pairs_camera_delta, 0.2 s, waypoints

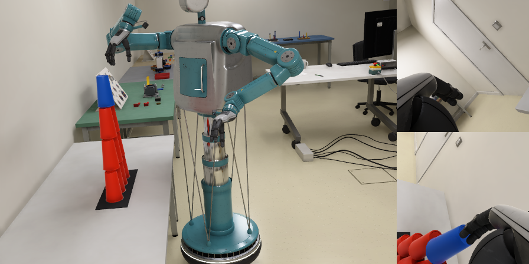R -347 -319 1839, 6 93 35, -68 30 -67, 72, tips 16 3 125, 21 90 125, 4 90 125. L 77 39 1612, -12 98 -18, 36 21 91, 96, tips 15 12 123, 21 -106 124, 4 -106 125. Base. Camera 826, -7 -95 -30

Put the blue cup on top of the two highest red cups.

R: position x=+37 y=-8 z=+23 rotation rx=+0.3 ry=+0.2 rz=-0.5 grip=+1 thumb thumb_x=+0 thumb_y=+0 thumb_z=+0 index index_x=+0 index_y=+0 index_z=+0 middle middle_x=+0 middle_y=+0 middle_z=+0 | L: position x=+0 y=+0 z=+0 | base forward=+0 left=+0 turn_left=+0.0
